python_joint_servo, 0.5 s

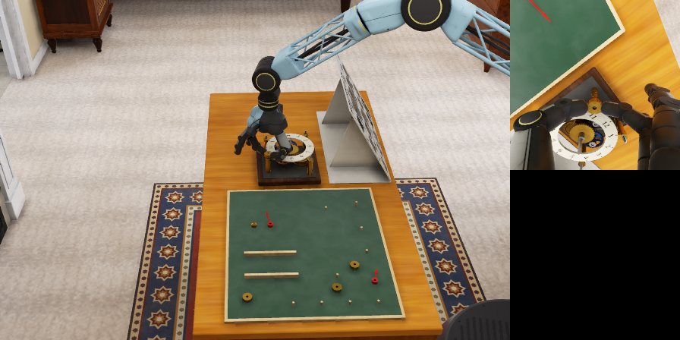R joints 14 62 12 67 -13 53 25, 892 -114 90, 0 0 -100, 90 -43 0, 19, tips 0 -23 158, 30 94 177, 0 19 159, -30 95 176. Torso joints 605. Camera 600 1388 1205, 17 -78 -61, -98 -21 -1
arm.servo_j([0.245, 1.077, 0.208, 1.165, -0.226, 0.927, 0.433])
arm.gripper.move(0.019)
arm.move_thumb(0.000, -0.023, 0.158)
arm.move_index(0.030, 0.094, 0.177)
arm.move_middle(0.000, 0.019, 0.159)
arm.move_ring(-0.030, 0.095, 0.176)
torso.move(0.605)

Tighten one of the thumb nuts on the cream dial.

arm.servo_j([0.227, 1.072, 0.176, 1.168, -0.191, 0.921, 0.555])
arm.gripper.move(0.005)
arm.move_thumb(0.000, -0.022, 0.158)
arm.move_middle(0.000, 0.019, 0.160)
arm.move_ring(-0.030, 0.095, 0.175)
